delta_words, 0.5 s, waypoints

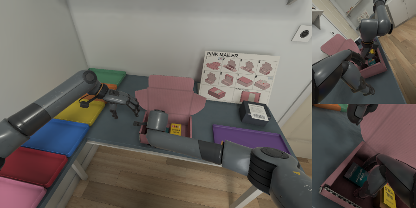R 8 604 485, 1 100 1, 16 -1 99, 72, tips 17 1 123, 27 89 125, 6 90 124, -13 40 66. L -135 479 473, 17 99 2, -98 17 -10, 80, tips 17 2 124, 28 -95 125, 6 -95 125, -17 -95 121. Base. Head 9 41. Camera 1402, 0 66 75, 100 0 0

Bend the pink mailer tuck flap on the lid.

R left 1 up 40 near 4 close 4t500503500i500500500m500499501r500500501 L left 19 up 8 away 23 tipnear 7 ccw 7 tipright 1 close 23t500483500i499513500m500511500r501514500 B500500500 E500500
